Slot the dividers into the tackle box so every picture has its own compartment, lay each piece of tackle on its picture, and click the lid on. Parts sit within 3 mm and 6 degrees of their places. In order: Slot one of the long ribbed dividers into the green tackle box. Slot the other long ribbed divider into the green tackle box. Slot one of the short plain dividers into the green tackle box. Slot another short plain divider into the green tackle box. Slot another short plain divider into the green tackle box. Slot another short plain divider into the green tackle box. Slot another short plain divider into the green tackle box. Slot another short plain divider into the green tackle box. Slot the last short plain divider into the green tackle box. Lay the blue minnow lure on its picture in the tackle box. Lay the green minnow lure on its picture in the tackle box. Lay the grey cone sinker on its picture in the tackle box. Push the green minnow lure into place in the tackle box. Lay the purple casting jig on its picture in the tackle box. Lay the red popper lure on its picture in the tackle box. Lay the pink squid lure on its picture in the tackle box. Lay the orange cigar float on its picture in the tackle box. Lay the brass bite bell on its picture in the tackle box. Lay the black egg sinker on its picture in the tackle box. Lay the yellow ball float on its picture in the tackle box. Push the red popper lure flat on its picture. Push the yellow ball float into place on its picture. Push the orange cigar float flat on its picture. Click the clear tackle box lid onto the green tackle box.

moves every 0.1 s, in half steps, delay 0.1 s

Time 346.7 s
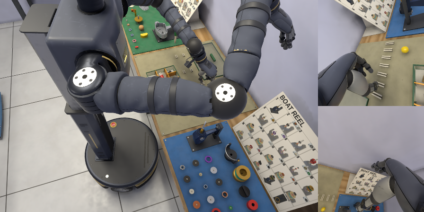C558 R592619385500600500600500500096t515488623i521606624m504606625r487607622l472604602e540598313 L570727426501600499411501545014t515473624i515432625m506456574r490460566l478461560e503656502

L543504533502422499500e506540466
L543504533502424499500e515534460
L542504531503424501500e518532452
L536506527503432501500e520528452
L527504522503444501500
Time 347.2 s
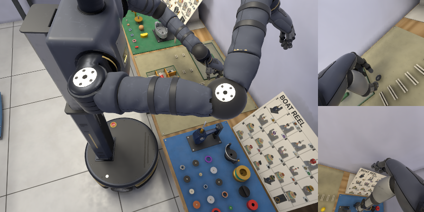C558 R592619385500600500600500500096t515488623i521606624m504606625r487607622l472604602e540598313 L582727435502600500403502477014t515474624i515432625m506456574r490460566l478461560e505665493

L519502516501460502500
L512502510501474502500
L507502506
L503500501502496499500
hold
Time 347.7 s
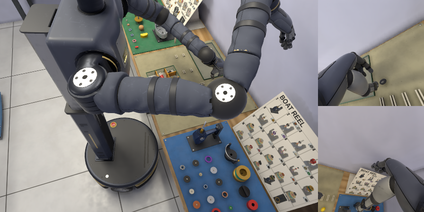C558 R592619385500600500600500500096t515488623i521606624m504606625r487607622l472604602e540598313 L586728438501600501412501452014t515474624i515432625m506456574r490460566l478461560e508669485

hold
L497516499500502500500i500499500
L496534500t500496499i500504499r500500499l501500499
L496550500500502500500t500501500i500499500r500499500l501500500
L497556499500504500500t500496499i500505499r500500499l501500499
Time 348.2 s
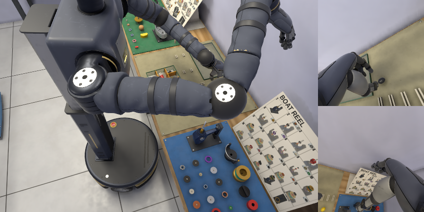C558 R592619385500600500600500500096t515488623i521606624m504606625r487607622l472604602e540598313 L586734438501600501412502453012t515472624i516434625m506456574r490460566l479461559e507671484

L497552499t501491498i501509498m500500497r500500497l500500498
L500540500t501486496i502514496r500500497l500500497
L500528500t501489497m500500497r500500497
L499518498t499509502i498492502m500500502r500500502l500500502
Lt499513504i498487504r500500502l500500502
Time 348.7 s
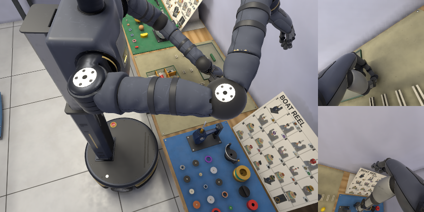C558 R592619385500600500600500500096t515488623i521606624m504606625r487607622l472604602e540598313 L586743438502600501411502454000t516463621i517443622m506456571r490460563l479461557e506674481

Lt499515504i497486504
Lt500506501i499494501m500500502r500500502l500500501
Lt500501500i500501500m500500501
L498500501
hold
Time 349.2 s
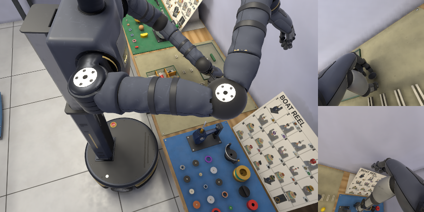C558 R592619385500600500600500500096t515488623i521606624m504606625r487607622l472604602e540598313 L586744438501600501411501454015t515474624i515431626m506456574r490460566l478461560e506674480

Lt500495500i500507500
hold
Lt500494500i500507500
Lt500495500i501508500
Lt500495500i501508499
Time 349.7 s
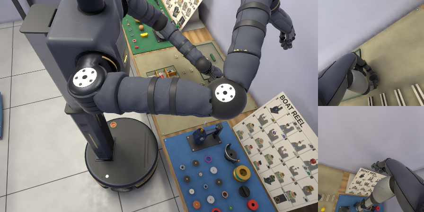C558 R592619385500600500600500500096t515488623i521606624m504606625r487607622l472604602e540598313 L586744438501600501411502454007t515469625i515438626m506456574r490460566l478461560e506674480

Lt500499500i501505499
Lt500494498i501507497m500500499r500500499l501500499
Lt501492497i501509497m500500497r500500497l501500497
Li501508497
Lt501491498i501509498m500500497r500500497
